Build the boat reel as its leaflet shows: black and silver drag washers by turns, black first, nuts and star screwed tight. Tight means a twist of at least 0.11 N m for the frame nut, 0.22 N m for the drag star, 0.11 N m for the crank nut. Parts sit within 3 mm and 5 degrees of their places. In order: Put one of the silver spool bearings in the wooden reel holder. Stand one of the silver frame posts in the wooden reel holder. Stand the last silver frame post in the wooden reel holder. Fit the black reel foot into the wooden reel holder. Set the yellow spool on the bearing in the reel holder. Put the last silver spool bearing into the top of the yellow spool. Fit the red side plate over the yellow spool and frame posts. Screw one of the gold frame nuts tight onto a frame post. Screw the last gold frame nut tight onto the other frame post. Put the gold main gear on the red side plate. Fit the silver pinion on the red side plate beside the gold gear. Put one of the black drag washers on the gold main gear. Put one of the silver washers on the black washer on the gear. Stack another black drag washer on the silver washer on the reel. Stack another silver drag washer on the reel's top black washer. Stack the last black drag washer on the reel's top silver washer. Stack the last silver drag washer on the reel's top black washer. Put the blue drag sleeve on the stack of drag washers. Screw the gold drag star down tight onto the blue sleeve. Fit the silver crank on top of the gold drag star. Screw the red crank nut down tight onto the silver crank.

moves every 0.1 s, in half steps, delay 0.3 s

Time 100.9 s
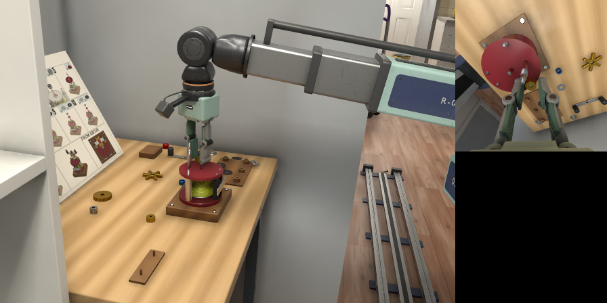C522 R490594481502600503416500555024e513540475

R502500500500356500500
R502500500500356500500
R502500500500366500487
R500500500500406500500
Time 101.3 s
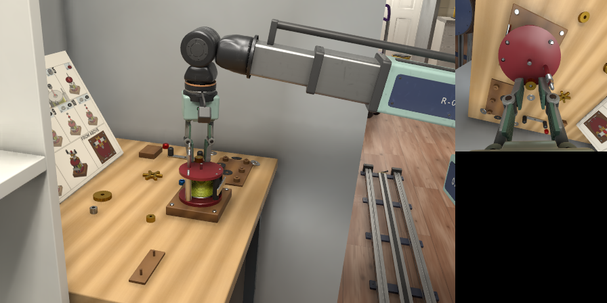C522 R490594481499600504404500472024e515540474

hold
R500500500
R500500500500506500500
R500500500500548500493
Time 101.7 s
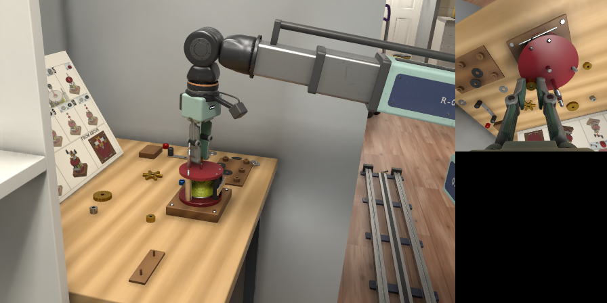C522 R490594481497600502446500416017e516540475

R498500500500594500500
R498500500500626500500
R498502500500638500500
R498502500500642500500
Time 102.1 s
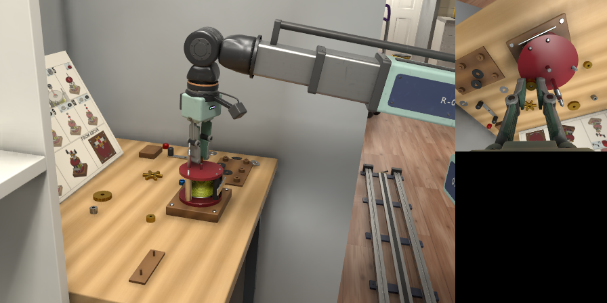C522 R490594481497600503429500429017e516540475

R498502502500642500500
R500502502500642500500
R500502502500642500500
R500502502500642500500
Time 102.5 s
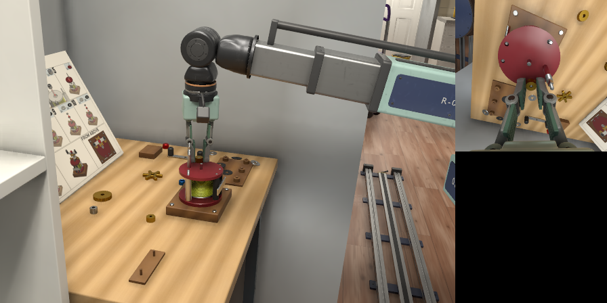C522 R490594481500600504400500496017e515540474

R500502502500644500500
R500502502500644500500
R500502502500642498500
R500502502500642498500
